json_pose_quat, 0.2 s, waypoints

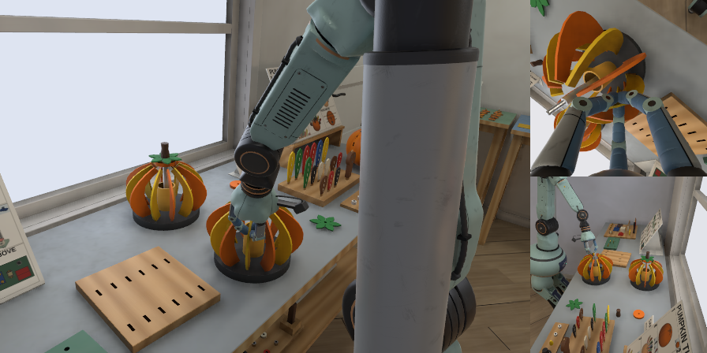R 330 -154 131, 27 -33 -90, 8 94 -33, 1, tips 0 -7 146, 6 2 145, -10 6 147. Base. Camera -90 413 564, 53 -75 -40, -80 -60 8
{"arm": {"position": [0.330, -0.154, 0.131], "rotation": [0.144, 0.015, 0.975, -0.169], "gripper": 0.001, "thumb": [0.000, -0.007, 0.146], "index": [0.006, 0.002, 0.145], "middle": [-0.010, 0.006, 0.147]}, "base": [0.000, 0.000, 0.000]}

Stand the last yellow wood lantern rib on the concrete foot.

{"arm": {"position": [0.329, -0.154, 0.125], "rotation": [0.145, 0.016, 0.974, -0.170], "gripper": 0.003, "thumb": [0.000, 0.005, 0.138], "index": [-0.010, -0.006, 0.134], "middle": [0.010, -0.006, 0.134]}}
